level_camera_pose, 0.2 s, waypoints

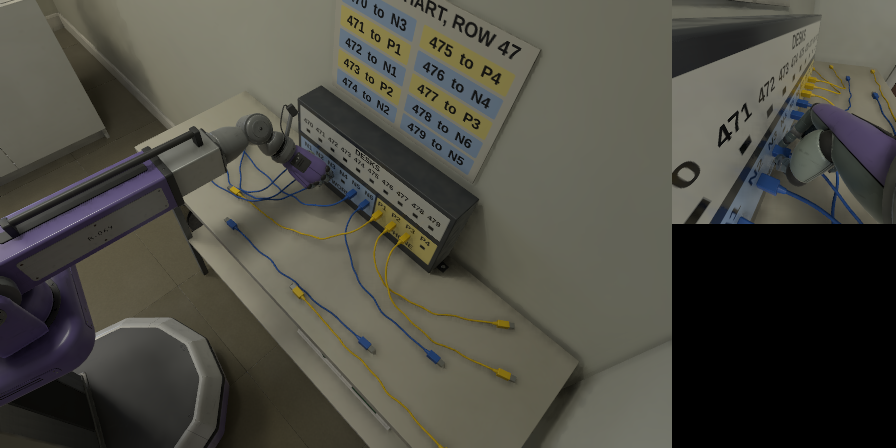R 18 791 702, 38 81 45, 72 4 -69, 0, tips 11 37 120, 16 61 122, 7 33 70, -8 29 64, -17 31 56. Base. Camera 873, 4 82 56, 100 -5 0
R505698425538581545572504431000t500500500i500500500m500500500r500500500l500500500 B500500500

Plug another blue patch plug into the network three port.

R505699426538580546573504432000t507526487i506467486r500500499l500500501
